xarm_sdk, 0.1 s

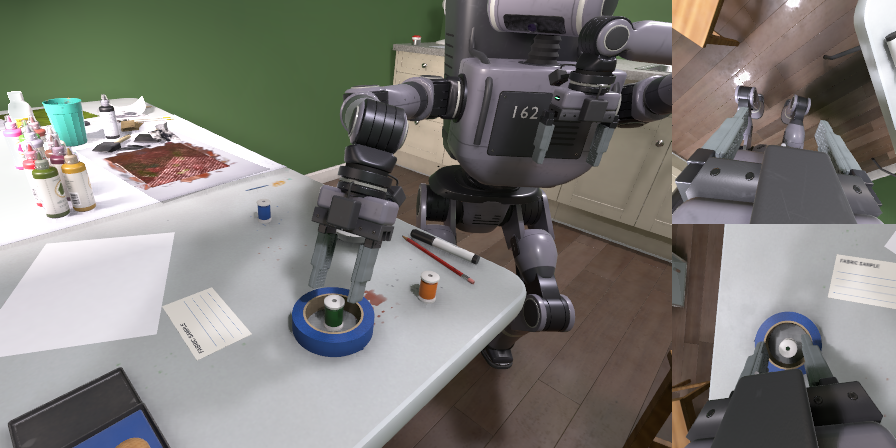R 664 -455 71, 38 -20 -90, -47 -88 0, 47. L 340 -32 154, 0 0 -100, 0 -100 0, 94. Camera 1089 -453 391, -88 -1 -48, -3 100 4
right.set_servo_cartesian([664.2, -455.1, 70.8, -179.8, -25.8, -28.2])
right.set_gripper_position(426)
left.set_servo_cartesian([340.3, -31.5, 154.4, 179.9, 0.0, 0.1])
left.set_gripper_position(850)

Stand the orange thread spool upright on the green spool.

right.set_servo_cartesian([656.1, -437.2, 81.2, -179.9, -26.1, -26.3])
